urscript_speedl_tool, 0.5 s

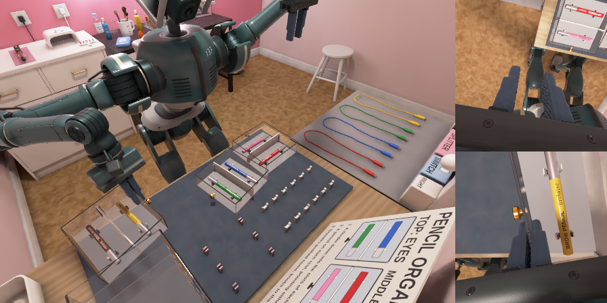R -240 485 335, 27 94 -21, -63 1 -78, 3. L 191 244 741, 0 100 0, -76 0 -65, 28. Base. Camera 599, -2 70 71, 100 3 0

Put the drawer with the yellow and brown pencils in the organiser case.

speedl(in_tool([-0.040, 0.023, -0.017, 0.18, -0.01, -0.47]), a=5) # right
rq_move(255) # right
speedl(in_tool([0.000, 0.000, 0.000, 0.00, 0.00, 0.00]), a=5) # left
rq_move(189) # left
set_base([0.000, 0.000, 0.000])
